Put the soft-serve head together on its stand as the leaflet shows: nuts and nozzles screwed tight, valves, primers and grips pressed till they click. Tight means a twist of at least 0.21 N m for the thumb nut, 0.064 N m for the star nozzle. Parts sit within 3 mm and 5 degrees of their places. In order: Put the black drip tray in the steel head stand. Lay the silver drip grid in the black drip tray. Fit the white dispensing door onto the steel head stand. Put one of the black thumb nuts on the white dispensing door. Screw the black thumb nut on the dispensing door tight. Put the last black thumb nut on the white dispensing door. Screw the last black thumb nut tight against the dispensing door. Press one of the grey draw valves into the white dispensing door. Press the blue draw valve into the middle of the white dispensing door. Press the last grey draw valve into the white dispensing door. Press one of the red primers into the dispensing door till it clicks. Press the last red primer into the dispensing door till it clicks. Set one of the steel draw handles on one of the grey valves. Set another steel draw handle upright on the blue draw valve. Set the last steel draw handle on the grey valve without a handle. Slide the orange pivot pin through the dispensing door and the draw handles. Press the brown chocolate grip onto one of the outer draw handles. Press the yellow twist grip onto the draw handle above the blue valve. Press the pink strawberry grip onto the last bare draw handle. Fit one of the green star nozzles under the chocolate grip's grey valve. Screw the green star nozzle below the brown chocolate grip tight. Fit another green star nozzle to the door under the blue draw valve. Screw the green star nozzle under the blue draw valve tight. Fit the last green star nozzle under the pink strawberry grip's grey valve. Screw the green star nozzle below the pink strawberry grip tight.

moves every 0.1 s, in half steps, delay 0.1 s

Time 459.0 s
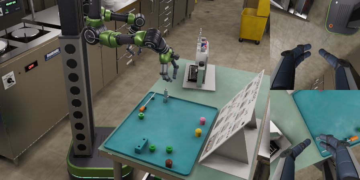C532 R543690582519596481423503436022t500480646i512519647m488519646e446647627 L499721732520598500402520498020t500519645i512482647m488482647e422641731

R467534482521550532500
R474534485514536523500
R481530491509524516500
R489522494
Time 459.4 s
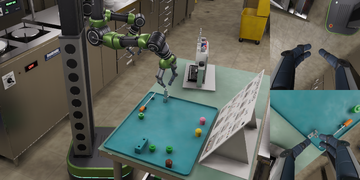C532 R538697579498600490409494460022t500480646i512519647m488519646e451648624 L499721732520598500402520498020t500519645i512482647m488482647e422641731

hold
R498502500
hold
hold
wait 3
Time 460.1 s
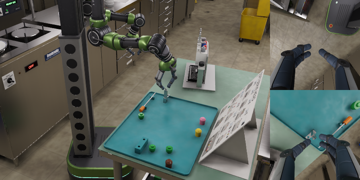C532 R537699578495600492408492463022t500480646i512519647m488519646e451648623 L499721732520598500402520498020t500519645i512482647m488482647e422641731

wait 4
R500500502
hold
hold
hold
R500508502t500495500i500505500m500505500
R499520504498502500500
R499534504
